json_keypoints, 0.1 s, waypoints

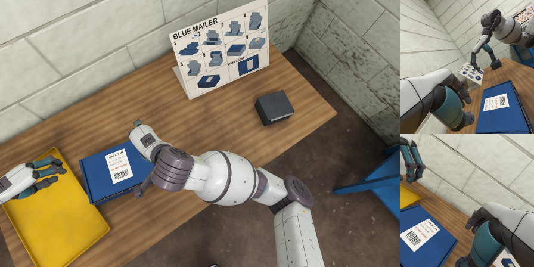R 679 -94 226, 18 4 -98, 96 20 18, 74, tips 21 11 153, 30 105 155, 6 105 154. L 712 200 224, 17 -42 -89, -33 83 -45, 20, tips 21 -38 153, 30 -78 155, 6 -78 155. Base. Camera 406 -161 978, 30 -13 -94, -41 -91 0
{"right": {"points": [658.1, -98.5, 343.7, 633.8, -103.3, 217.1, 724.8, -84.8, 234.1], "thumb": [21.3, 10.6, 153.2], "index": [30.0, 105.4, 154.9], "middle": [5.7, 105.5, 154.4]}, "left": {"points": [692.0, 250.8, 331.3, 705.8, 217.1, 215.2, 719.0, 183.8, 233.4], "thumb": [21.2, -37.8, 153.3], "index": [29.7, -78.3, 154.7], "middle": [5.8, -78.5, 154.5]}, "base": [0.0, 0.0, 0.000]}

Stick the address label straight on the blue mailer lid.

{"right": {"points": [656.1, -144.5, 352.9, 629.2, -150.6, 224.1, 732.6, -126.9, 247.1], "thumb": [21.3, 1.8, 153.2], "index": [30.0, 114.0, 154.9], "middle": [5.7, 114.6, 154.4]}, "left": {"points": [685.8, 261.6, 345.4, 698.8, 227.6, 228.9, 712.0, 190.7, 249.6], "thumb": [21.2, -35.4, 153.3], "index": [29.7, -80.7, 154.7], "middle": [5.8, -80.9, 154.5]}, "base": [0.4, 0.0, 0.000]}
